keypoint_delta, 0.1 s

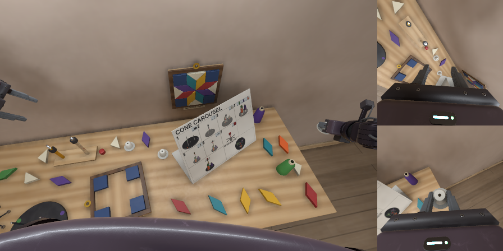R 548 570 395, 14 74 66, 98 0 -21, 32. L -504 416 353, 23 90 38, 45 -44 78, 56. Base. Camera 830, 0 82 57, 100 0 0

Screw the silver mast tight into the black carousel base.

R499501503532500493470499506 L499501503501501500501500500 B500500500
